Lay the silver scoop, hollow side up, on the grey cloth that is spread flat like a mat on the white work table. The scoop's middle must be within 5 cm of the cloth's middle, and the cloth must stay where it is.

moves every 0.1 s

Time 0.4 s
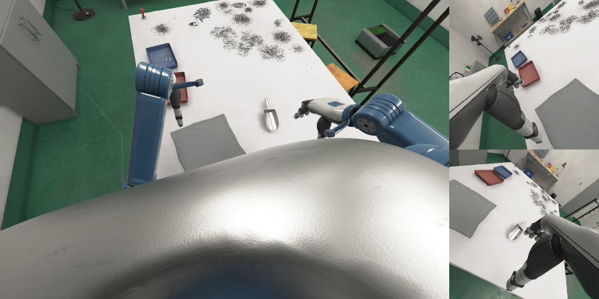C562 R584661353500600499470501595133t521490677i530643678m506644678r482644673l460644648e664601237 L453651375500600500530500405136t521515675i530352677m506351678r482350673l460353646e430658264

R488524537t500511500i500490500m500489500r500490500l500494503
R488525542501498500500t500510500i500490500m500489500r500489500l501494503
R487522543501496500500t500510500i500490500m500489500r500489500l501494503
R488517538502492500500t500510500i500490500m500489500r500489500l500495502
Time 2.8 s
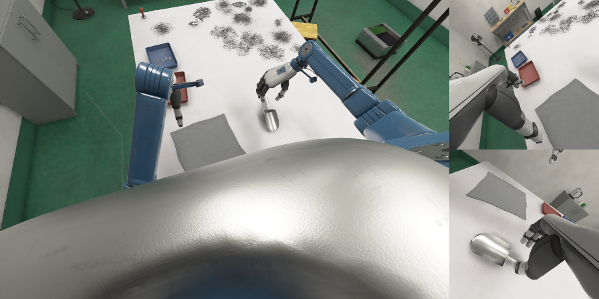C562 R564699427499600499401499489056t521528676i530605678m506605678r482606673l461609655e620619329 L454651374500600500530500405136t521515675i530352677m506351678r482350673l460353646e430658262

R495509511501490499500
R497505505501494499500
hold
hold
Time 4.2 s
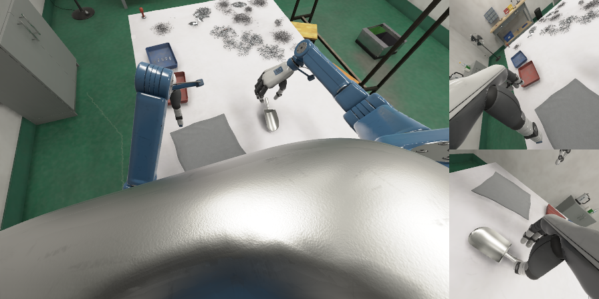C562 R563703430499600500402499481056t521528676i530605678m506605678r482606673l461608655e613619335 L454650374500600500530500405136t521515675i530352677m506351678r482350673l460353646e430658263

R503522500i500499500m500501500r500496500l500496500
R503525500t500507500i500497500m500499500r500495500l500495500
R502524499t500501500i500499500r500499500l500499500
R500519498501501499500t500503500i500496500m500495500r500497500l500497500
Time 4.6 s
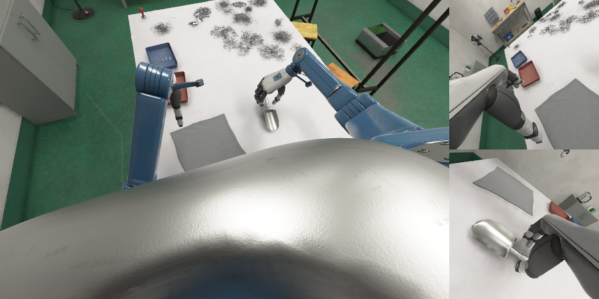C562 R564713430499600499402499481050t521532676i530603678m506604678r482602673l461605655e607621337 L454651374500600500530500405136t521515675i530352677m506351678r482350673l460353646e430658262

R500514498t500503500i500495500m500492500r500495500l500495500
R500509498m500496500r500495500
R499504498t500504500i500495500m500496500r500495500l500495500
Rt500503500i500496500m500496500
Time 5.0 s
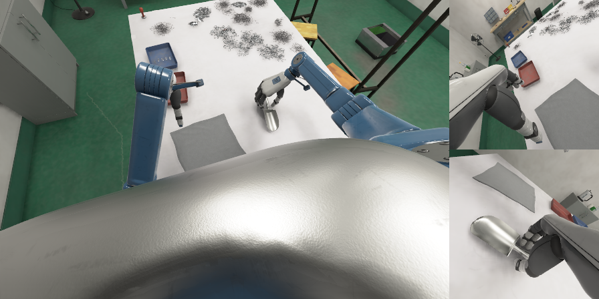C562 R564717430500600500402500482040t522536676i530596678m506598678r482596673l460599655e605622337 L454650374500600500530500405136t521515675i530352677m506351678r482350673l460353646e430658262

Rt500503500
Rt500505499i500497499m500499500r500496500l500497500
R500498499t499500500i500499500m500499500r500499500l500498500
Rt500502500i500496500m500496500r500496500l501495500
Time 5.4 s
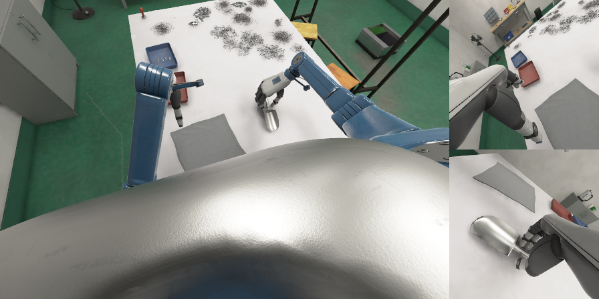C562 R564717430500600500402500482034t521539676i530593678m506595678r482593673l460596655e606622337 L454651374500600500530500405136t521515675i530352677m506351678r482350673l460353646e430658262

Rt500502501r500495500l501495500
Rt500504500i500496500m500496500l500495500
Rt500504500i500496500m500496500r500495500l500495500
Rt500505500i500496500m500496500r500495500l500495500
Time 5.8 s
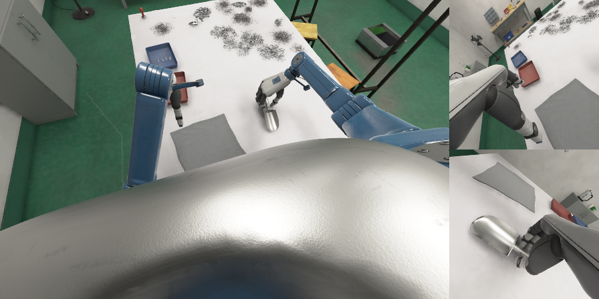C562 R564717430500600500402500482025t521542676i530588678m506589678r482587673l461589655e605622337 L454651374500600500530500405136t521515675i530352677m506351678r482350673l460353646e430658262

Ri500496500m500496500r500495500l500495500
Rt500504500i500496500m500496500r500495500l500495500
Rt500505500i500496500m500496500r500495500l500495500
Rt500505500i500495500m500495500r500495500l500495500
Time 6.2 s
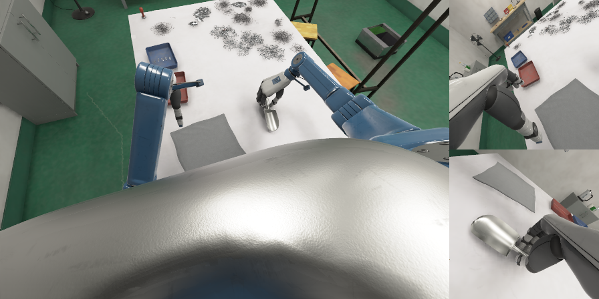C562 R564717430500600500402500482016t522547677i530584678m506584678r482581673l461583655e605622337 L454651374500600500530500405136t521515675i530352677m506351678r482350673l460353646e430658262

Rt499500500i500495500m500495500r500499500l500495500
Ri500501500m500495500l500495500
Rt500510497i500496498m500499499r500498499l500499500
Rt502524493i500491496m500498498r500497499l500501500
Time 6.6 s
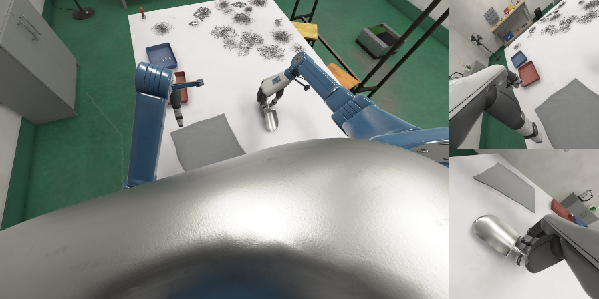C562 R564717430500600500402500482014t522547677i530583678m506581678r482580673l461578655e605622337 L454651374500600500530500405136t521515675i530352677m506351678r482350673l460353646e430658262

Rt503534488i499484494m500495496r500496498
Rt503533488i499483494m500492497r501495498
Ri499482494m500492497
hold
